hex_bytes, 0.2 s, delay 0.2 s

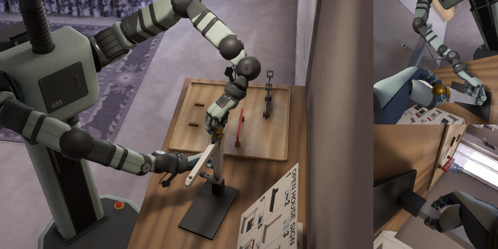R 42 1083 1015, 81 42 -41, 45 0 89, 19, tips 12 23 105, 20 54 106, 5 54 106, -9 36 47. L 45 877 1012, -1 100 -1, 83 1 55, 24, tips 14 -21 104, 21 -55 105, 5 -59 105, -8 -34 49. Base. Camera 1918, -3 65 76, 100 5 0

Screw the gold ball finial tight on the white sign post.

800800800800800800F398008008008008008008008008008008008008008008008047F681FB0380683780D8077DF8078007E2806800800800800800800
